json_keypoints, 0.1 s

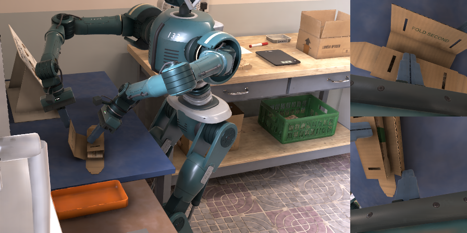R 474 -76 69, -21 22 -95, 90 -35 -28, 0. L 442 38 52, 57 -25 -78, -39 -92 0, 0. Base. Camera 1181 1336 888, -58 -68 -44, -78 63 6
{"right": {"points": [499.3, -102.3, 183.5, 465.1, -72.7, 71.9, 483.0, -79.6, 66.4]}, "left": {"points": [373.4, 67.3, 145.8, 438.0, 28.6, 51.8, 445.9, 46.9, 51.8]}, "base": [0.0, 0.0, 0.000]}

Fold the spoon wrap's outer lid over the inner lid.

{"right": {"points": [497.1, -103.0, 185.3, 462.2, -70.9, 74.6, 480.5, -77.8, 68.7]}, "left": {"points": [372.9, 68.0, 142.9, 435.7, 27.2, 48.3, 445.5, 50.2, 48.2]}}
